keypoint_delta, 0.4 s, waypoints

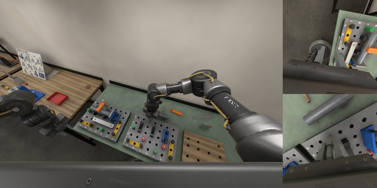R 69 684 317, 0 100 0, 81 0 -58, 23. L -449 583 184, 0 100 0, 42 0 91, 32. Base. Head 0 51. Camera 810, 0 78 63, 100 0 0

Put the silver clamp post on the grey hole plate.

R500508501510501491489501506 L501500500498500499497500500 B500500500 E501500
